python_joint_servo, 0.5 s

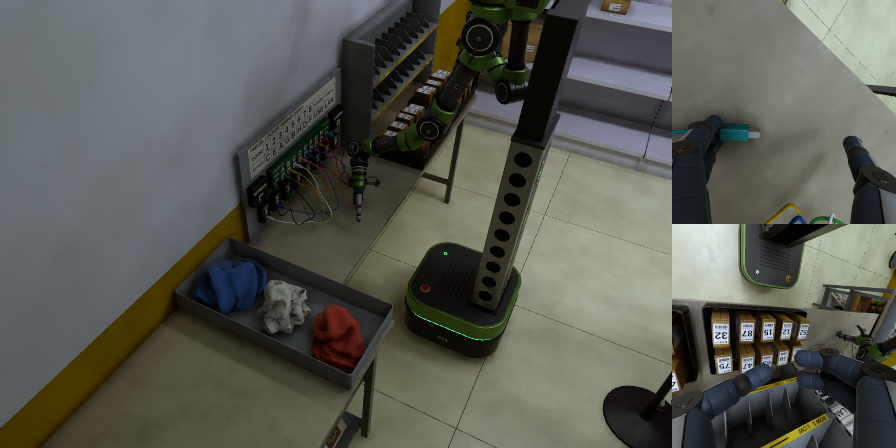R joints 39 -17 143 -1 -108 -138, 299 -322 367, 11 46 -88, -24 87 43, 22, tips 0 -20 130, 12 18 131, -12 19 130. L joints 3 12 49 -47 -91 -53, 419 347 34, -11 20 -97, -45 86 23, 126, tips 0 75 145, 12 -74 146, -12 -74 146. Torso joints 811. Base. Camera -316 1896 1490, 35 -66 -67, -88 -48 1
right.servo_j([0.680, -0.292, 2.493, -0.012, -1.881, -2.404])
right.gripper.move(0.022)
right.move_thumb(0.000, -0.020, 0.130)
right.move_index(0.012, 0.018, 0.131)
right.move_middle(-0.012, 0.019, 0.130)
left.servo_j([0.051, 0.211, 0.852, -0.814, -1.580, -0.917])
left.gripper.move(0.126)
left.move_thumb(0.000, 0.075, 0.145)
left.move_index(0.012, -0.074, 0.146)
left.move_middle(-0.012, -0.074, 0.146)
torso.move(0.811)
base.move(0.000, 0.000, 0.000)

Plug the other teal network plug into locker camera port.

right.move_index(0.012, 0.019, 0.131)
right.move_middle(-0.012, 0.019, 0.131)
left.servo_j([0.199, 0.137, 0.950, -0.872, -1.519, -0.997])
left.move_index(0.012, -0.074, 0.147)
left.move_middle(-0.012, -0.075, 0.146)
